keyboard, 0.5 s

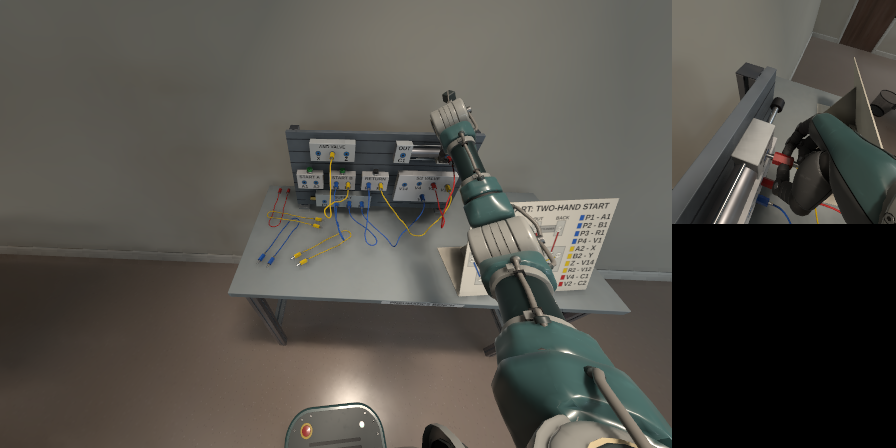R 363 410 631, -6 90 43, 99 9 -6, 2, tips 17 34 106, 19 57 107, 7 45 62, -10 43 56, -22 42 51. Base. Head -5 48. Camera 1450, 0 74 67, 100 0 0

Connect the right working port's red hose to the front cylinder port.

> a1 w4 x2
